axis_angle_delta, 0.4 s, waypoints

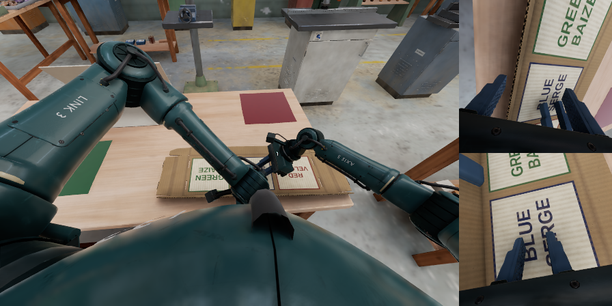R 455 -34 23, -13 60 -79, 98 21 0, 30. L 359 22 63, 45 10 -89, 87 19 46, 80. Base. Head 10 52. Camera 103 13 560, 61 11 -79, 17 -98 0

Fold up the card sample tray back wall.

right position: 0.0 0.0 -0.5
left position: 0.0 0.0 0.0
base: 0.0 0.0 0.0
head: -0.1 0.0
